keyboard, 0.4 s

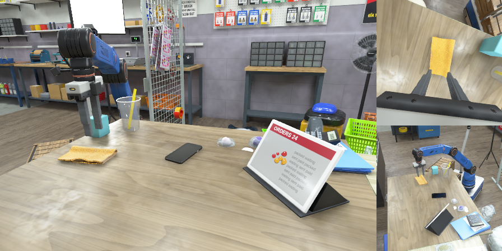R -324 274 759, 1 100 4, 19 -4 98, 50. Camera 387, -1 33 94, 100 2 0

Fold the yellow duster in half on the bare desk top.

> d15 r12 w7 k2
